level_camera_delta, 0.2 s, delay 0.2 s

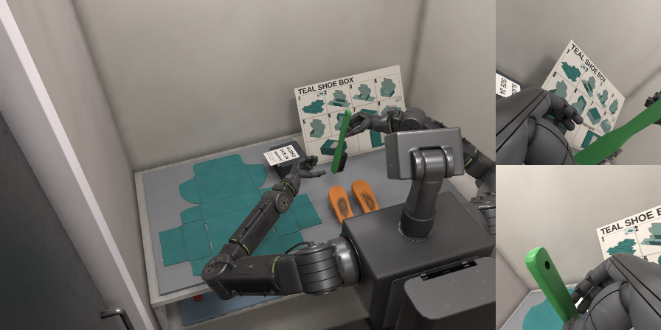R 225 904 1140, -90 36 -24, -26 0 97, 16, tips 8 22 104, 16 51 105, 1 49 105, -10 40 100, -23 45 92. L 138 1007 1095, 97 2 26, 26 0 -97, 55, tips 12 -6 105, 18 -72 106, 3 -73 105, -10 -73 102, -24 -76 91. Base. Camera 1203, -6 67 74, 100 9 0

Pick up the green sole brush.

R496497497499500502485t505534485i501478490m503484491l500501500 L505503505500500498501t500500500i500500500m500500500r500500500l500500500 B500500500
